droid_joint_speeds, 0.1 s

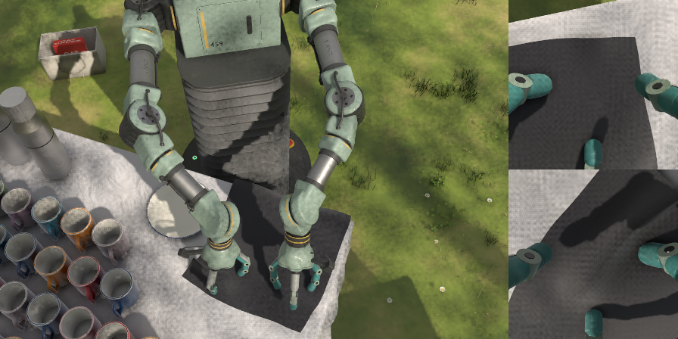R joints 89 8 -120 51 -103 75 53, 658 -120 19, 14 -9 -99, -85 50 -16, 82, tips 0 -48 147, 43 27 147, -42 25 146. L joints 81 8 -104 50 -120 53 24, 737 55 27, 50 -13 -86, 83 -20 51, 80, tips 0 48 147, 41 -24 146, -42 -24 147. Torso joints 277. Camera 1193 -54 1278, -56 4 -83, 15 99 -5

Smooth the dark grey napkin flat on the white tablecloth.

[-0.02, -0.03, 0.01, -0.11, 0.02, 0.02, -0.09, 0.54, 0.000, 0.000, 0.000, 0.000, 0.000, 0.000, 0.000, 0.000, 0.000, -0.03, -0.07, 0.04, -0.19, 0.08, -0.01, -0.16, 0.42, 0.000, 0.000, 0.000, 0.000, 0.000, 0.000, 0.000, 0.000, 0.000, 0.000]
